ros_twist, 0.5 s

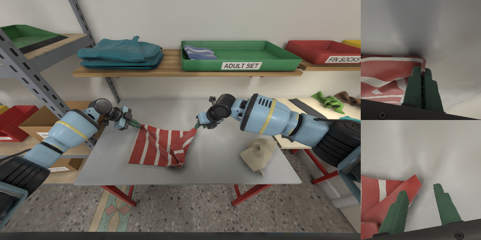R 617 -106 823, 30 28 -91, 28 -94 -20, 38. L 648 237 795, 23 -53 -82, 97 1 26, 3. Base. Head 0 46. Camera 199 0 1299, 70 0 -72, 0 -100 0

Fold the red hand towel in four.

right_twist: {linear: {x: 0.017, y: 0.009, z: -0.012}, angular: {x: -0.15, y: -0.11, z: 0.44}}
right_gripper: {position: 0.038}
left_twist: {linear: {x: 0.000, y: 0.000, z: 0.000}, angular: {x: 0.00, y: 0.00, z: 0.00}}
left_gripper: {position: 0.002}
cmd_vel: {linear: {x: 0.000, y: 0.000}, angular: {z: 0.000}}
head: {pan: 0.00, tilt: 0.00}
